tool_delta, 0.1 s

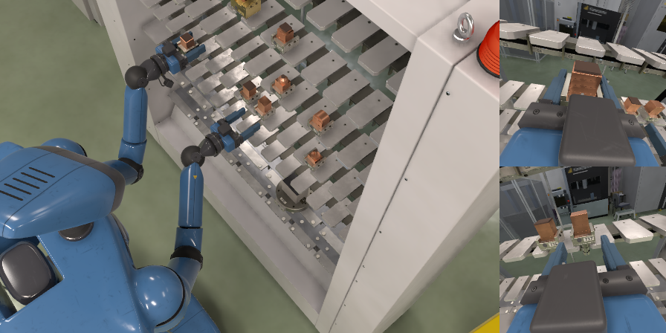R -33 1472 996, 78 0 62, 62 0 -78, 66. L -203 1341 1207, 78 0 63, 63 0 -78, 59. Base. Camera 2596, -2 87 49, 100 2 0

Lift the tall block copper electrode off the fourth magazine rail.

R501500512500500500500 L502501499500500500481 B500500500
